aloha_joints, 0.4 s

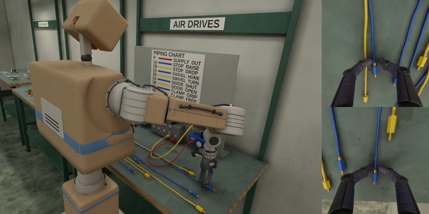R joints 79 42 -105 87 -68 -7 133, 392 -337 18, 0 0 -100, 100 2 0, 12, tips 0 -15 146, 0 14 147. L joints 80 29 -105 88 -69 -9 155, 390 240 18, 0 0 -100, -99 -11 0, 12, tips 0 14 146, 0 -14 147. Torso joints 591. Base. Camera -335 -703 631, 70 65 -31, 69 -72 6
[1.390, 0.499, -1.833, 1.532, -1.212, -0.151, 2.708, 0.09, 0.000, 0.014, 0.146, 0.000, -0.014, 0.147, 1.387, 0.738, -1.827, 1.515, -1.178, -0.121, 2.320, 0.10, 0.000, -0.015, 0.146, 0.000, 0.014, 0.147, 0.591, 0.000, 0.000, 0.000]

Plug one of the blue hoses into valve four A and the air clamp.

[1.383, 0.494, -1.836, 1.518, -1.205, -0.154, 2.699, 0.00, 0.000, 0.007, 0.146, 0.000, -0.004, 0.147, 1.379, 0.734, -1.828, 1.506, -1.171, -0.124, 2.316, 0.00, 0.000, -0.004, 0.146, 0.000, 0.005, 0.147, 0.591, 0.000, 0.000, 0.000]
